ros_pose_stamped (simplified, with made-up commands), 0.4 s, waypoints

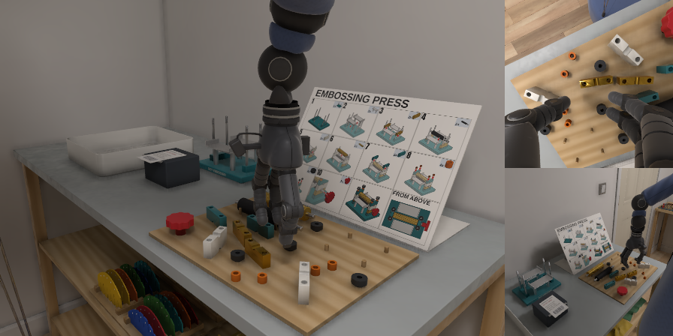R 551 -470 81, -1 0 -100, 39 92 -1, 63, tips 0 -44 177, 15 42 178, -15 42 178. Base. Camera 107 -975 389, 58 76 -29, 79 -61 0
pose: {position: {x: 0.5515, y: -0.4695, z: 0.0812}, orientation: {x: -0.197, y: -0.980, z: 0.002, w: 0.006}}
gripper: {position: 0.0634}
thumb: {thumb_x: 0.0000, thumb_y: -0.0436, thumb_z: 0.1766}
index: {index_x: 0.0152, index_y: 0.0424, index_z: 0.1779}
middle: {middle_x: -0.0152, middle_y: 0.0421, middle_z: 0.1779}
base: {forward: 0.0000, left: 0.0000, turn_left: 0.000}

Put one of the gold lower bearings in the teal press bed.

pose: {position: {x: 0.5463, y: -0.4654, z: 0.0819}, orientation: {x: -0.336, y: -0.942, z: 0.001, w: 0.007}}
gripper: {position: 0.0277}
thumb: {thumb_x: 0.0000, thumb_y: -0.0246, thumb_z: 0.1766}
index: {index_x: 0.0152, index_y: 0.0236, index_z: 0.1779}
middle: {middle_x: -0.0152, middle_y: 0.0232, middle_z: 0.1780}
